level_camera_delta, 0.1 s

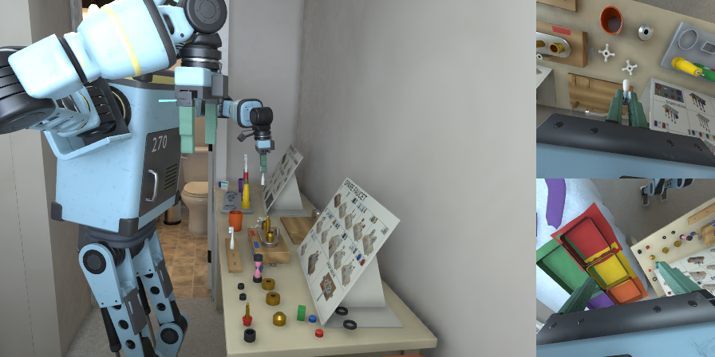R -115 85 646, 0 100 0, 15 0 99, 110. L -5 291 1434, 8 100 1, -14 0 99, 11. Base. Camera 1317, 1 22 98, 100 -4 0

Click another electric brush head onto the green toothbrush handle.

R499500500 L490501552500502500489 B500500500
